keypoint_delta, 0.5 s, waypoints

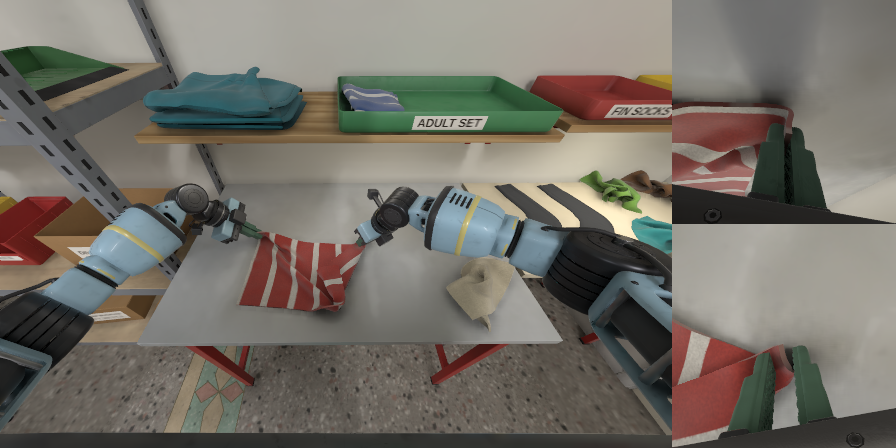R 83 521 436, -29 91 29, 83 8 55, 16. L -236 504 449, 53 82 23, -1 -26 97, 3. Base. Head 0 46. Camera 1300, 0 72 70, 100 0 0

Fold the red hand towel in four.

R496502497509500505492499493 L500500501500501494500499503 B500500500 E500500
